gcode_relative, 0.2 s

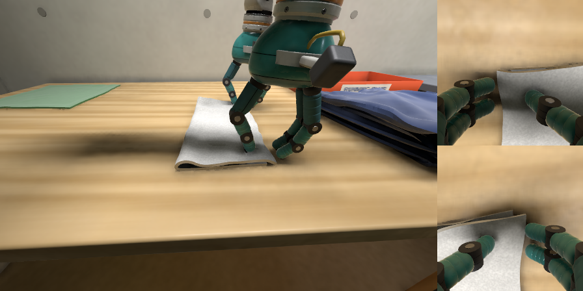R 623 -66 25, 5 9 -99, 1 -100 -9, 29, tips 0 -24 145, 12 23 147, -12 23 147. L 398 -71 23, 4 8 -100, 0 100 8, 29, tips 0 24 146, 12 -23 146, -12 -23 146. Base. Head 0 32. Camera 188 0 152, 85 0 -53, 0 -100 0

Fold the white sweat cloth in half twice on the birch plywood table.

T1 G91 G1 X0.1 Y0.0 Z-3.4 A0.0 B0.0 C0.0 S29.8
T2 G91 G1 X-0.3 Y0.2 Z-3.0 A0.0 B0.0 C0.0 S29.9
